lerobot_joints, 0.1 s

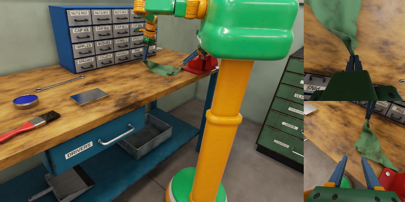R joints 55 12 -97 124 -152 60 39, 224 146 981, 13 69 -71, 98 -21 -2, 42. L joints 99 78 -120 101 76 -70 -86, 331 381 958, 6 17 -98, -92 38 1, 2. Torso joints 901. Camera -830 361 1293, 88 -3 -48, -1 -100 4
{"right_j1.pos": 54.8, "right_j2.pos": 12.3, "right_j3.pos": -96.7, "right_j4.pos": 123.7, "right_j5.pos": -151.7, "right_j6.pos": 60.3, "right_j7.pos": 38.5, "right_grip.pos": 52, "left_j1.pos": 98.5, "left_j2.pos": 78.4, "left_j3.pos": -119.7, "left_j4.pos": 101.0, "left_j5.pos": 76.3, "left_j6.pos": -69.6, "left_j7.pos": -86.0, "left_grip.pos": 3, "t1.pos": 901.0}

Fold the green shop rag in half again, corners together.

{"right_j1.pos": 53.1, "right_j2.pos": 6.5, "right_j3.pos": -97.2, "right_j4.pos": 115.1, "right_j5.pos": -153.0, "right_j6.pos": 57.4, "right_j7.pos": 36.8, "right_grip.pos": 52, "left_j1.pos": 98.5, "left_j2.pos": 78.5, "left_j3.pos": -119.7, "left_j4.pos": 101.0, "left_j5.pos": 76.4, "left_j6.pos": -69.6, "left_j7.pos": -86.0, "left_grip.pos": 2, "t1.pos": 901.0}
